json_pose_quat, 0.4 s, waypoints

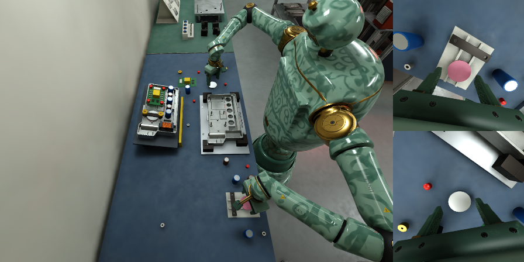R 411 -316 46, -1 1 -100, 70 71 0, 72. L 304 392 45, 0 0 -100, 26 -96 0, 72. Base. Camera 504 557 819, 1 -55 -84, -100 0 -1
{"right": {"position": [0.411, -0.316, 0.046], "rotation": [0.006, -0.381, -0.925, -0.002], "gripper": 0.072}, "left": {"position": [0.304, 0.392, 0.045], "rotation": [0.002, -0.991, -0.134, -0.002], "gripper": 0.072}, "base": [0.000, 0.000, 0.000]}

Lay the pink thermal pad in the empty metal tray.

{"left": {"position": [0.305, 0.392, 0.027], "rotation": [0.000, -0.991, -0.134, -0.005], "gripper": 0.066}}
